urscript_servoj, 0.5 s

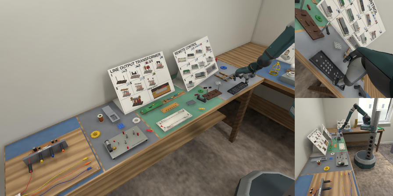R joints -26 43 112 -12 -18, 562 246 62, 11 -15 -98, 77 64 -1, 44, tips 15 6 124, 15 87 126, 6 44 75. Torso joints 646. Base. Camera -545 785 785, 79 9 -61, 6 -100 -6
servoj([-0.4476, 0.7433, 1.9516, -0.2161, -0.3079])
rq_move(139)
set_thumb([0.015, 0.006, 0.124])
set_index([0.015, 0.087, 0.126])
set_middle([0.006, 0.044, 0.075])
set_torso([0.646])
set_base([0.000, 0.000, 0.0000])

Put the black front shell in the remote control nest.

servoj([-0.4472, 0.7937, 1.9373, -0.2579, -0.3081])
rq_move(140)
set_thumb([0.015, 0.007, 0.124])
set_index([0.016, 0.087, 0.125])
set_middle([0.006, 0.044, 0.074])
